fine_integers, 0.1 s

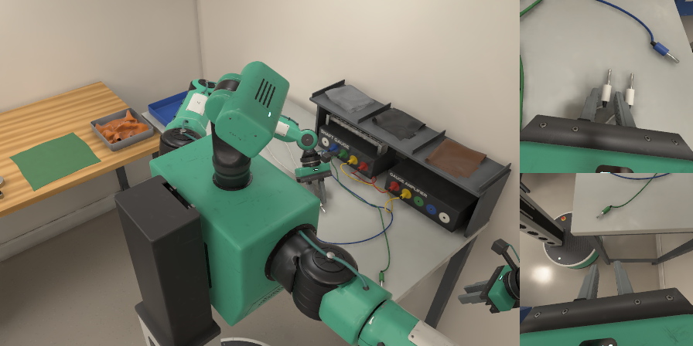R 443 -391 984, -10 59 -80, 99 15 -1, 26. L 507 154 857, -20 -56 -80, -94 33 1, 26. Base. Camera -343 -571 1891, 49 59 -64, 77 -64 0
44335,-39148,98443,-16968,-19650,-5474,2559,50724,15409,85680,14981,-20959,4809,2559,0,0,0

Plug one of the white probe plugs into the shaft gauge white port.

44349,-39146,98436,-16966,-19648,-5478,2559,50683,15334,85706,14886,-21012,4761,1459,-2,-3,0
